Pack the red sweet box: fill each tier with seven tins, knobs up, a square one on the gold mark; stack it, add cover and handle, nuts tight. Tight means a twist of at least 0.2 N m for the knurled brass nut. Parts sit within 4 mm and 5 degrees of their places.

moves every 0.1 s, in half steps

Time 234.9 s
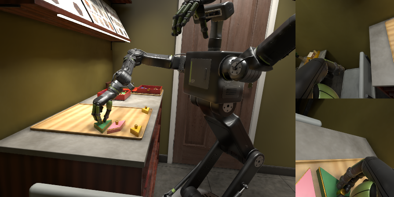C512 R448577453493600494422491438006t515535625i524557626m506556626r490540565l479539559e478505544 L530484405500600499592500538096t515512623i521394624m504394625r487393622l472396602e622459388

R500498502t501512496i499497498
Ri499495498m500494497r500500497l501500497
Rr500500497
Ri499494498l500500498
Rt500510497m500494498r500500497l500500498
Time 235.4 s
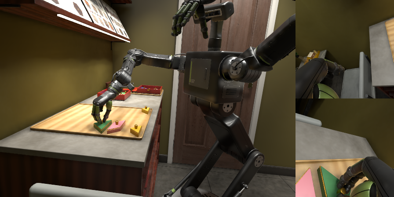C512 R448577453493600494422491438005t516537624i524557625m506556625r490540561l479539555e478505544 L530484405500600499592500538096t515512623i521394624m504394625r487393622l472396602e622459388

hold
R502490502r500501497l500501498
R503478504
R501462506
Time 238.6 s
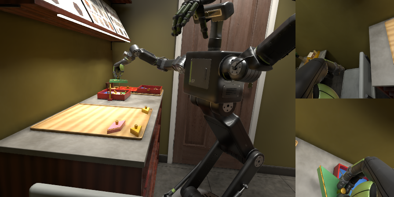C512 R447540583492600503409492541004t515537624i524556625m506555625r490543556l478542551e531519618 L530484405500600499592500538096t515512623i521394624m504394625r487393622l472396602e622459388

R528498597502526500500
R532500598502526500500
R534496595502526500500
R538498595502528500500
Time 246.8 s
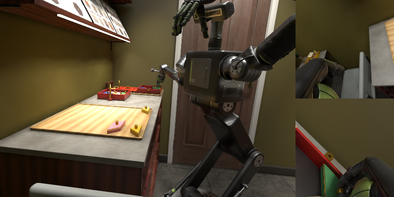C512 R529572710498599511493489599003t515538624i524558625m506554625r490543556l478542551e568543615 L530484406500600499592501538096t515512623i521394624m504394625r487393622l472396602e622459387

R500504498
R500502498t500512496i498488496
hold
R499500496
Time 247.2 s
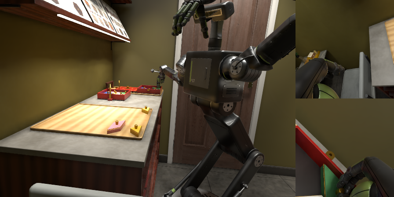C512 R529574710498599511493489599003t515538624i524557625m506553625r490543556l478542551e568544615 L530484406500600499592501538096t515512623i521394624m504394625r487393622l472396602e622459387

R499500496
R499500496
R500500498
R500500498
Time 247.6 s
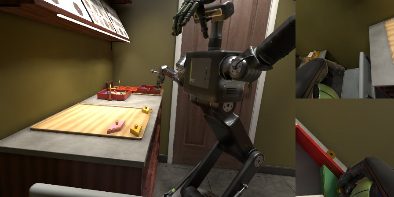C512 R529575710498599511493489599003t515538624i525557625m506553625r490543556l478542551e568544615 L530484406500600499592501538096t515512623i521394624m504394625r487393622l472396602e622459387

hold
R499500496
hold
R500500498
R500496498
hold
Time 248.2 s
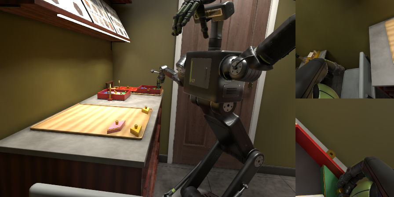C512 R529575710498599511493489599003t515538624i525557626m506553625r490543556l478542551e568544615 L530484406500600499592501538096t515512623i521394624m504394625r487393622l472396602e622459387

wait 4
Rt500507498i498494498m500499500
Rt500501500i500499500m500499500
Rt500498500i500502500m500502500
Rt500496500i500504500m500504500
Rt500494499i500506499m500510499r500499502l500499501
Rt500494500i499505500m500510500r500499504l500498504
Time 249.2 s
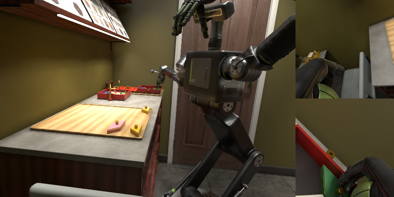C512 R529575710498599511493489599013t515532624i525563625m506559625r490542557l478541551e568544615 L530484406500600499592501538096t515512623i521394624m504394625r487393622l472396602e622459387

Rt500497500i499502500m500506500r500498508l501497504
Ri499499500m500505501r500499506l501499505
hold
Rr500500502l500500503
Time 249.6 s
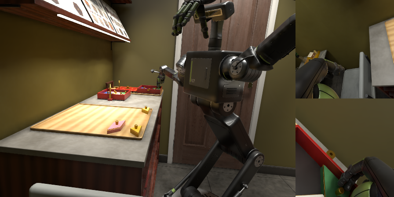C512 R529574710498599511493489599017t515530624i524563625m506562624r490541564l479540557e568544615 L530484405500600499592501538096t515512623i521394624m504394625r487393622l472396602e622459387

Rm500504501r500500502
R500500498r500500502l500500502
hold
R500494498m501504502r500500501
R498482498
R493466495500498498500
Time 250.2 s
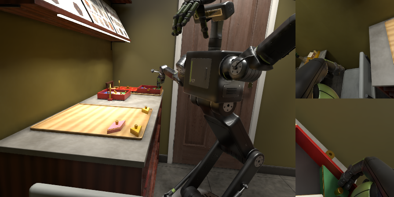C512 R529573710498599511493489599019t515530624i524563625m507566626r490540566l479540559e568544615 L530484406500600499592501538096t515512623i521394624m504394625r487393622l472396602e622459387

R488450488500496498500m500498499
R477446472500492498500m499497499
R459456453500486498500
R444472437499480496500
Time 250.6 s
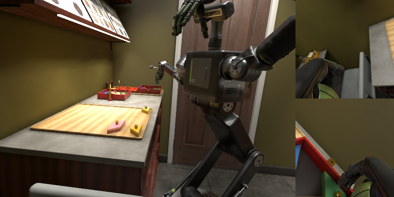C512 R524564705499599511487489599018t515530624i524563625m506564625r490540566l479540559e569542615 L530484405500600499592501538096t515512623i521394624m504394625r487393622l472396602e622459387

R434488427499476494500
R429496422499472494500
R428500420499472494500
R430500419501472494500
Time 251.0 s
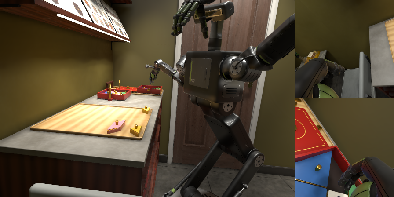C512 R509562689501599511468490594018t515530624i524563625m506563625r490540566l479540559e571545614 L530484406500600499592501538096t515512623i521394624m504394625r487393622l472396602e622459387

R434498417501472494500e495512495
R435498414499472494500e491512496
R437498412499472494500
R439500412501472494500
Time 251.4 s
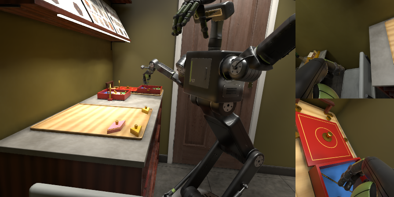C512 R496563671504599512449491585018t515530624i524563625m506563625r490540566l479540559e570547613 L530484405500600499592501538096t515512623i521394624m504394625r487393622l472396602e622459387

R441500411503472495500
R443498409503472495500e486502503
R445496409501472494500e482500503
R446496406501470494500e480496504
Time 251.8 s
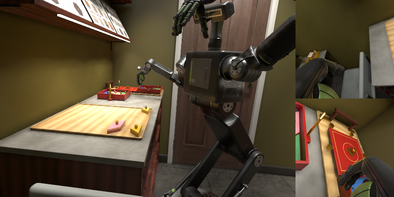C512 R485563654505599515434492574018t515530624i524563625m506563625r490540566l479540559e567547614 L530484406500600499592501538096t515512623i521394624m504394625r487393622l472396602e622459388

R450498405503470495500e481492506
R452498403503472495500e477490508
R454496403503472495500e473486509
R456496404503470495500e469484508
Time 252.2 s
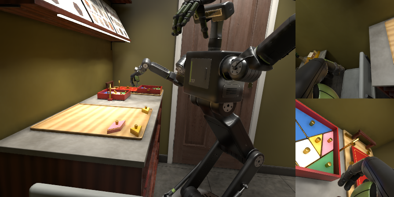C512 R474563634505598519419493558018t515530624i524563625m506563625r490540566l479540559e562544615 L530484405500600499592501538096t515512623i521394624m504394625r487393622l472396602e622459388

R460498404503470495500e467482508
R461500401504470497500e465480508
R463498399506470497500e461476509
R465498401506472497500e455472508
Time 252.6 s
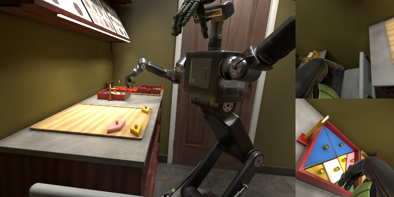C512 R464563611503597524407494536018t515530624i524563625m506563625r490540566l479540559e554540617 L530484405500600499592501538096t515512623i521394624m504394625r487393622l472396602e622459388

R469498400504470497500e452468507
R471500398504470497500e450462505
R475500399506470499500e444440506
R477498398506470499500e440422505
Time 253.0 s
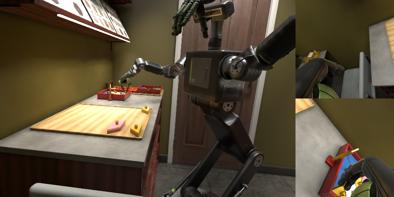C512 R458563589499596529401495514018t515530624i524563625m506563625r490540566l479540559e543530619 L530484405500600499592501538096t515512623i521394624m504394625r487393622l472396602e622458387

R481498396506470497500e433422498
R483494395506470499500
R487500397506470499500
R487500397504470499500
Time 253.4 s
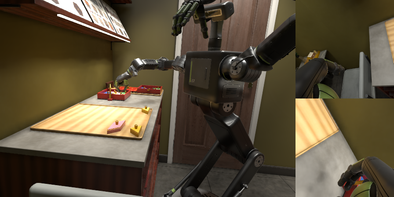C512 R454563567494594533400496492018t515530624i524563625m506563625r490540566l479540559e527515616 L530484405500600499592501538096t515512623i521394624m504394625r487393622l472396602e622459388

R489500394504470499500
R493500396506472501500
R497498395506472501500
R499498394504470501500
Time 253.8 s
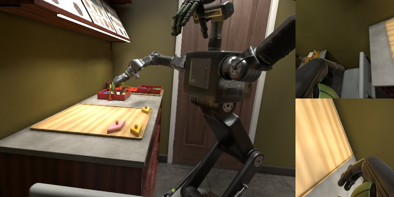C512 R452563545486593535405497470018t515530624i524563625m506563625r490540566l479540559e510505606 L530484405500600499592501538096t515512623i521394624m504394625r487393622l472396602e622459388

R501498396504470501500
R504498398505472503500
R505498397505472503500
R509498397507472503500e443474423
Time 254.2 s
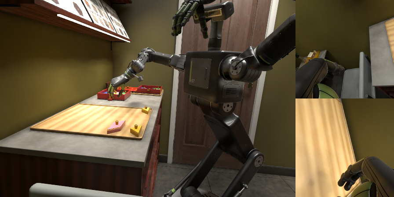C512 R452563522477591535413497450018t515530624i524563625m506563625r490540566l479540559e496500592 L530484405500600499592501538096t515512623i521394624m504394625r487393622l472396602e622459388

R511498396505472503500e448474418
R514498398505472503500e457480419
R516498399505472503500e463486419
R518498401505472503500e469490418
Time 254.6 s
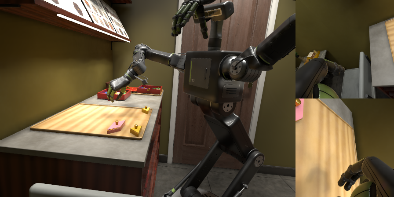C512 R454563500468589533425499433018t515530624i524563625m506563625r490540566l479540559e486495574 L530485405500600499592500538096t515512623i521394624m504394625r487393622l472396602e622459388

R520496399503472504500e472490416
R522500400503474504500e477494417
R525500402503474504500e482496416
R527500402503474504500e489498417
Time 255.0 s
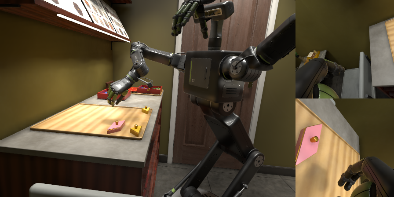C512 R458563480461587530438499421018t515530624i524563625m506563625r490540566l479540559e481493555 L530484405500600499592500538096t515512623i521394624m504394625r487393622l472396602e622458387

R527496402503474506500e493498418
R528498409503474506500e496502423
R526504420501478504500e498506433
R521514439501484504500e500512445
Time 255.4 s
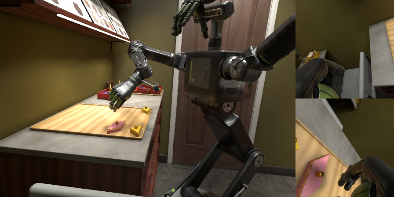C512 R464564457453585523456500410018t515530624i524563625m506563625r490540566l479540559e480494538 L530484405500600499592500538096t515512623i521394624m504394625r487393622l472396602e622458387

R515522461500488502500e501516461
R511524480500492502500
R505516493
R502510498
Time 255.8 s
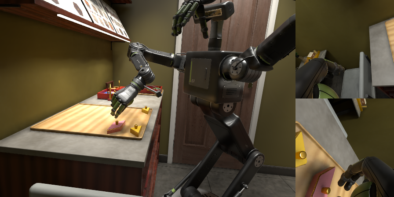C512 R466568451450584521461500408018t515530624i524563625m506563625r490540566l479540559e480497532 L530484405500600499592500538096t515512623i521394624m504394625r487393622l472396602e622459388

hold
hold
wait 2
R503498504
R503498506
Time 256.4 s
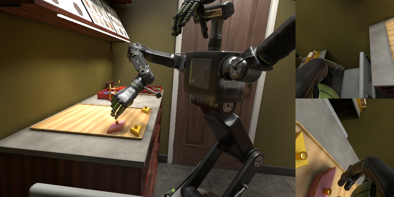C512 R466569450450584521461500408018t515530624i524563625m506563625r490540566l479540559e480497532 L530484405500600499592500538096t515512623i521394624m504394625r487393622l472396602e622459388

R503498508
hold
R501498504
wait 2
Ri500501500
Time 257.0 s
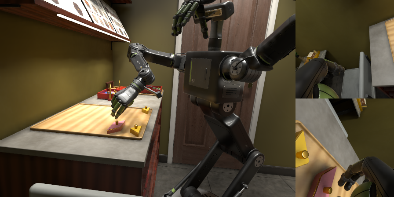C512 R466569451450584521461500408018t515530624i524563625m506563625r490540566l479540559e480497532 L530484405500600499592500538096t515512623i521394624m504394625r487393622l472396602e622459388

Rt499493501i499510502m500494495
Rt499478503i498525503m499482480
Rt500465500i495533500m499481464
Rt501466497i496532496m500487461
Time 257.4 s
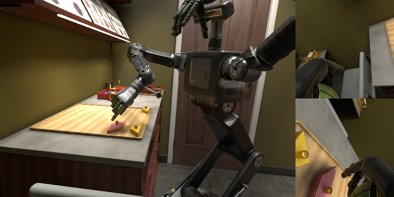C512 R466569451450584521461500408048t515505626i520591628m505544597r490540566l479540559e480497532 L530484405500600499592500538096t515512623i521394624m504394625r487393622l472396602e622459388

Rt501477496i494520495m501497473
Rm501499487
Rm501500495
Rm500501496
hold
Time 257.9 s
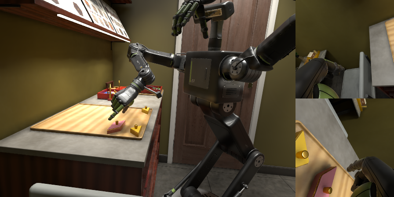C512 R466569451450584521461500408071t515488623i516606623m506543576r490540566l479540559e480497532 L530484405500600499592500538096t515512623i521394624m504394625r487393622l472396602e622459388

Rm500501498
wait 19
R503502504t499504501i499496501
R503508504t499516501i499481502
R502514502500498500500
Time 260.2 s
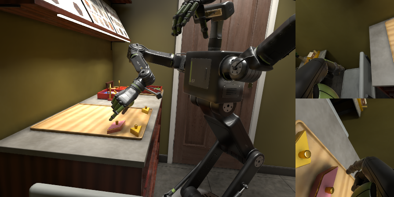C512 R466571451450584521461500408057t515497625i515594625m506544574r490540566l479540559e480498532 L530484405500600499592500538096t515512623i521394624m504394625r487393622l472396602e622459388

R502516500t500513500i500486500
R502520502t500512500i500489500
R502522502t500514500i500488500
R500520502t500514500i500487500
